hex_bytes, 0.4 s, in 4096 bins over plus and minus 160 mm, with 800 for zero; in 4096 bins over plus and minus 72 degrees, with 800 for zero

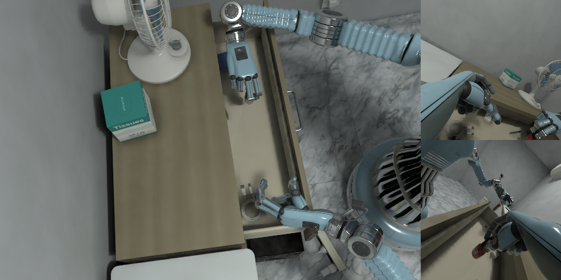R -3 1113 579, -5 98 -18, 24 -16 -96, 13, tips 17 74 126, 26 103 128, 6 105 128, -9 64 57, -22 62 51. L 67 1015 253, -16 32 93, 99 1 16, 60, tips 16 -50 128, 25 -127 128, 7 -127 127, -9 -63 71, -20 -61 62. Camera 1269, -11 93 35, 99 11 0

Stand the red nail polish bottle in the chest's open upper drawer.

84D77AB2B800800800FEA8008008008008008008008008008008008008008008008007FF80080080080070F800800800800800800800800800800800800800800800
